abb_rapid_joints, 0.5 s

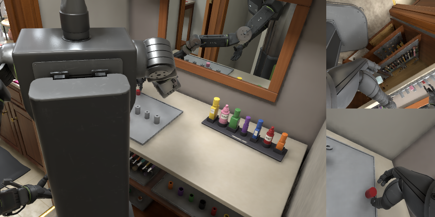R joints 40 23 -24 50 37 -48 -6, 658 -300 877, -1 1 -100, 99 11 -1, 38, tips 13 14 104, 20 65 105, 5 65 105, -8 33 55, -18 33 50. L joints -54 7 2 97 107 -49 55, 148 115 815, 64 -73 22, -5 25 97, 81, tips 13 10 103, 18 -89 104, 3 -90 105, -11 -90 102, -24 -88 86. Torso joints 848. Base. Camera -620 -2 1621, 78 -28 -56, -28 -96 8
T_ROB_R: MoveAbsJ [40.1,23.3,-24.4,50.4,37.1,-48.1,-5.9], vmax, fine, tool0;
T_ROB_R: g_MoveTo 38.3;
T_ROB_R: Set_thumb [12.8,13.9,104.0];
T_ROB_R: Set_index [19.7,64.7,105.3];
T_ROB_R: Set_middle [5.2,64.9,104.7];
T_ROB_R: Set_ring [-8.4,33.3,55.2];
T_ROB_R: Set_little [-18.0,32.6,49.7];
T_ROB_L: MoveAbsJ [-53.9,7.0,2.2,96.6,106.7,-49.5,55.2], vmax, fine, tool0;
T_ROB_L: g_MoveTo 80.6;
T_ROB_L: Set_thumb [12.7,10.3,103.3];
T_ROB_L: Set_index [17.7,-89.0,104.3];
T_ROB_L: Set_middle [3.3,-89.5,105.3];
T_ROB_L: Set_ring [-10.5,-90.1,102.1];
T_ROB_L: Set_little [-23.6,-87.9,85.7];
Set_torso [847.8];
Set_base [0.0,0.0,0.0];

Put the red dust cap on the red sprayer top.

T_ROB_R: MoveAbsJ [40.7,22.4,-24.8,48.5,36.4,-46.7,-6.0], vmax, fine, tool0;
T_ROB_R: g_MoveTo 38.7;
T_ROB_R: Set_thumb [12.9,13.9,104.0];
T_ROB_R: Set_little [-17.8,32.7,49.6];
